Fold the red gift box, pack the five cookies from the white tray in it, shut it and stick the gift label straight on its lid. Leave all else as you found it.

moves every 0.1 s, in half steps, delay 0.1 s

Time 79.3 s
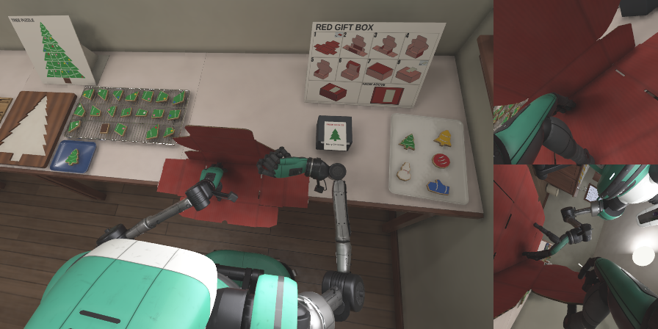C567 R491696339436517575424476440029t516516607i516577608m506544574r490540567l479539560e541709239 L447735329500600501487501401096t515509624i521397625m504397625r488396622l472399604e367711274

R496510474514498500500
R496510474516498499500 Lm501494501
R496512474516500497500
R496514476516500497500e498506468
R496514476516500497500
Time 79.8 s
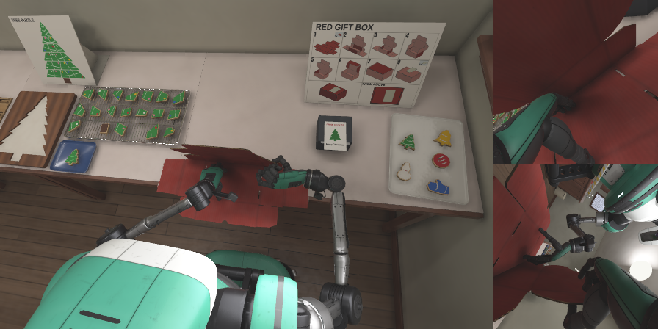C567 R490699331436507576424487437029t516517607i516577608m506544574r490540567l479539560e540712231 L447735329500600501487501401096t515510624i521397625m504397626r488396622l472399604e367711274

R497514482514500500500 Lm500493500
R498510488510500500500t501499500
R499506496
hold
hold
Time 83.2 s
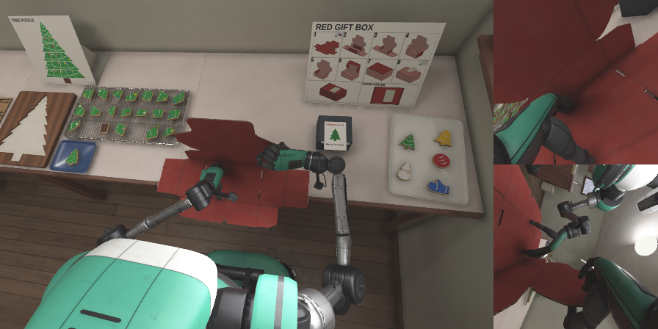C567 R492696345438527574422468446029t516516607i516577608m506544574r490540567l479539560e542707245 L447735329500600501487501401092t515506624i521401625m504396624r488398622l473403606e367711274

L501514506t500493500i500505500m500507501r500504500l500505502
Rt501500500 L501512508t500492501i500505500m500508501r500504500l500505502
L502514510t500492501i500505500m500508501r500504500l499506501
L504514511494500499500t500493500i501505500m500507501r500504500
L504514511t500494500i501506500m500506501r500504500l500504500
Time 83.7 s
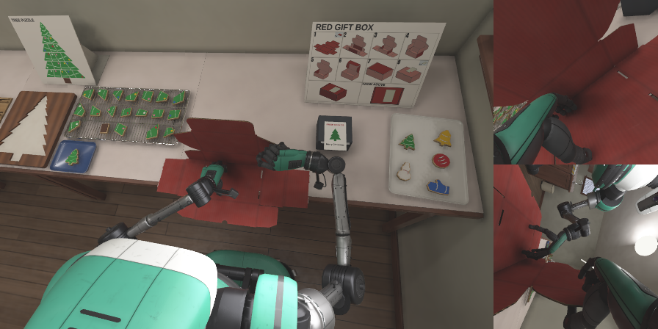C567 R492696345438527574422468446029t516516607i516577608m506544574r490540567l479539560e542707245 L448735332500600500487500401078t515499624i520408625m503404624r488404622l473413610e368711275

L504514511t500494500i501506500m501506501r500504500l500504500
L506514511494502501500t500494500i501506500m501506501r500504500l500505500
L506512511i501506500m501505501r500504500l500504500
L506512511t500495501i501506501m501505501r500504500l500504500
L506514509494502501500t500495501i501505501m501505501r500504500l500504500
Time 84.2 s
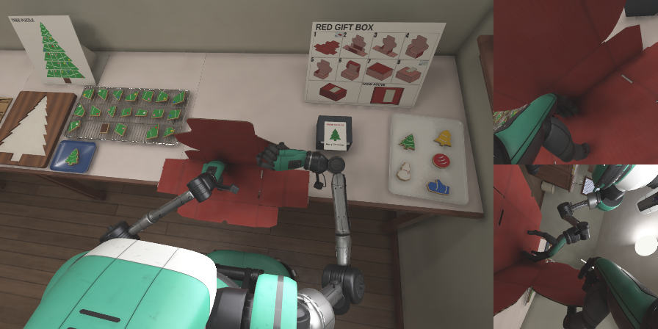C567 R492696345438527574422468446029t516516607i516577608m506544574r490540567l479539560e542707245 L448735335500600500487500401056t515490624i520421625m504417625r488411622l472420609e370710277

L505512507t500495500i501504501m500504501r500505500l500504500
L507514503t500497499i501504500m500504500r500505500l500504500
L506512499500502500500t500497499i501504500m500505500r500505500l500504500
L506512497508502499500t500496500i501504500m500505500r500505500l500505500
L503510495518500497500t500496500r500505500l500505500
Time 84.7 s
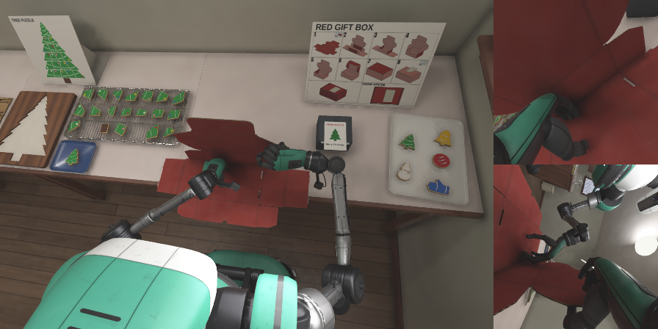C567 R492696345438527574422468446029t516516607i516577608m506544574r490540567l479539560e542707245 L449735337501600501487501401044t514485624i520428625m504424625r488418622l472426609e371710278

Rt500500499 L501510496528500497500t502495500i500504500m500504500r500505500l500505500
L501512496534500496500i500504500m500504500r500505500l500505500
L501516496536500496500i500504500m500504500r500505500l500505500
L500516498536500496500i500504500m500504500r500505500l500505500
L500518498536500498500t504494501i500504500m500504500r500505500l500506500
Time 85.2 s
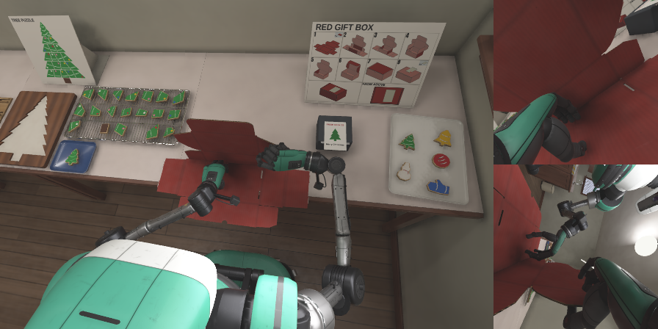C567 R492696344438526574422468446029t516517607i516577608m506544574r490540567l479539560e542707245 L450732336505596529487529405036t512484623i521434625m504431625r488426622l472435609e365712271

L498518500538498497500t503495501i500504500m500504500r500505500l500506500
Rt499500500 L498516498538498495500t503497501i500504500m500504500r500505500
L498514498538500495500t502498501i500504500m500504500r500505500
L497512496538500495500t501499501i500504500m500504500r500506500
Rt500499500 L499512496538500495500t500499501i500504500m500504500r500506500
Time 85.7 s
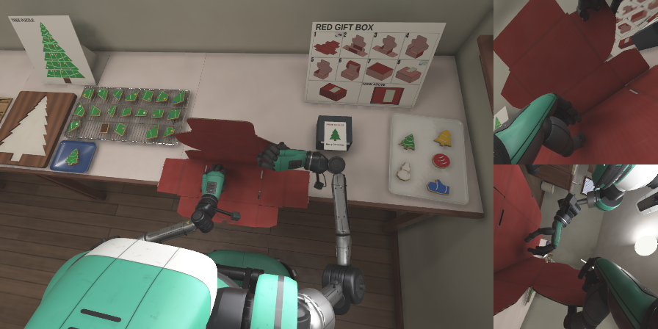C567 R492696345438527574422468446029t515517607i516577608m506544574r490540567l479539560e542707245 L450732336508581557489558419017t515471623i521441625m504437625r488434622l472441609e361713264

L499510496536500496500t500499501m500504500r500506500
L499510496528500497500t500500501m500504500r500506500
L500508498520500499500t500499501m500504500r500505500
Rt501500500 Lt500499501
Lt500499501
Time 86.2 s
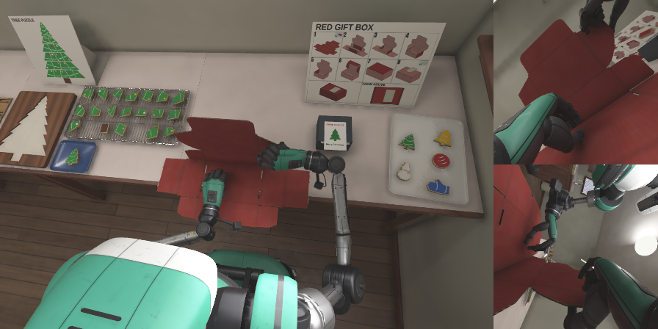C567 R492696345438527574422468446030t515516607i516577608m506544574r490540567l479539560e542707245 L450733335510567573491574433007t515466623i521443625m504443625r488442622l472441609e360714261

L498502500t500499501
Lt500502501
Lt501487495i500508497m500504498
Lt503475489i499515494m501508497
Rt500501499 Lt503474488i499515494m501507497
Rt500501500 L500504500t503482491i499512495
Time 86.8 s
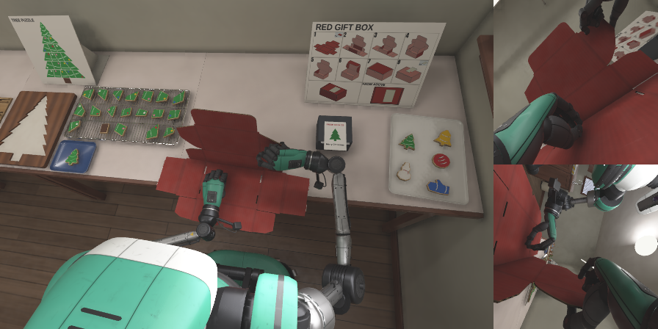C567 R492696345438527574422468446030t516516607i516577608m506544574r490540567l479539560e542707245 L450733335510567573491574434000t515455621i521447624m504449623r488443622l472441609e360714261

L500506500t500510504i501497501m499495502
L502508500t500509504
Lt500511503i500495501m500493502r500497500l501497500
L500508500i500495501m500495501
Rt500499500 L500510500500500500500t500508502i500495501
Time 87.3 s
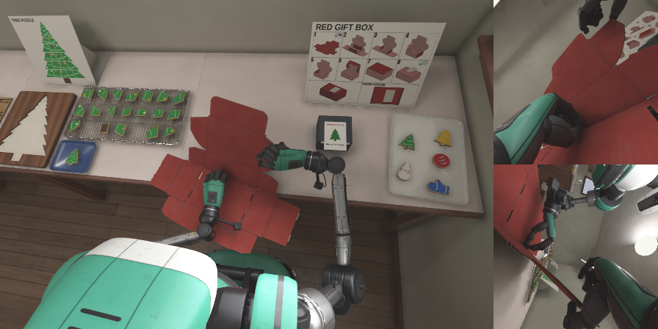C567 R492696345438527574422468446029t516517607i516577608m506544574r490540567l479539560e542707245 L450734335510567574491574434000t515459623i521445625m504444625r488443622l472440609e360714260

L498512500t500510502i500495501
L498514502t500512503i500495501
Lt500514503i500495501
Rt499501499 Lt500516504i500495501
Lt500518504
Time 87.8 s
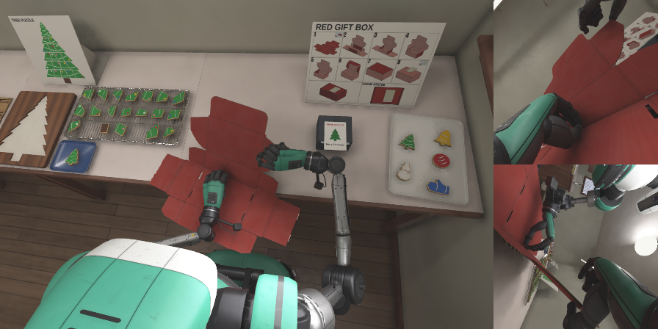C567 R492696345438527574422468446030t516516607i516577608m506544574r490540567l479539560e542707245 L450735335511566574491575434001t515458622i521442625m504440625r488440622l473438609e360714260

Lt500519505i500495502
Lt499521505
Lt499522505i501495502
Lt499524505
Lt499525505i501494502
Lt499526504i501494501
R500502498502500498500t500499500e507496495 L500514502t499527504
R498502490505498495500 Lt499529504i500494501
